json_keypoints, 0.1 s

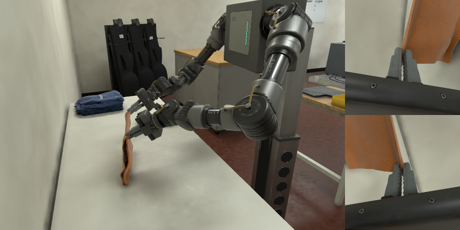R 634 -107 1027, 84 18 -51, 52 1 85, 5. L 637 168 1028, 81 -31 -49, -52 0 -86, 5. Base. Camera 599 1050 1446, -14 -92 -36, -99 16 -2
{"right": {"points": [533.7, -128.5, 1089.1, 627.7, -107.0, 1016.5, 640.9, -106.8, 1038.2]}, "left": {"points": [539.3, 205.5, 1087.3, 630.2, 168.2, 1017.2, 643.3, 168.1, 1039.0]}, "base": [0.0, 0.0, 0.000]}

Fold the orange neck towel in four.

{"right": {"points": [510.5, -129.1, 1071.7, 601.0, -108.4, 994.5, 616.0, -108.4, 1016.8]}, "left": {"points": [514.8, 205.0, 1069.7, 602.4, 168.4, 995.1, 617.4, 168.5, 1017.6]}}
